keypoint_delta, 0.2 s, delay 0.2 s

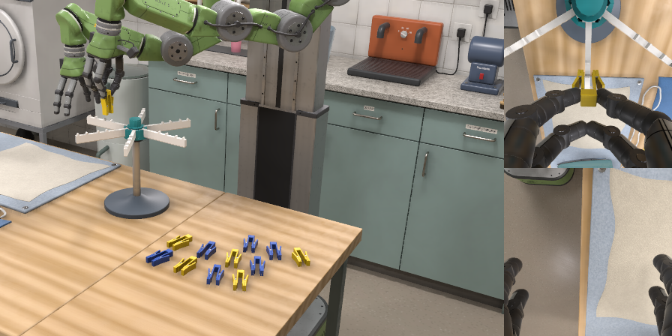R -497 577 1841, 0 100 0, -40 0 -91, 126, tips 18 -74 147, 18 74 147, -18 74 147, -18 -74 147. L -358 445 1559, -16 98 7, -46 -1 -89, 10, tips 18 13 147, 18 -13 147, -18 -7 144, -18 5 144. Base. Camera 741, 2 38 92, 100 -5 0

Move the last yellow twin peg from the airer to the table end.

R500500500500500500500500500m500500500 L527492461496498506481498491t500492496i500513495m500503499r500497499 B500500500
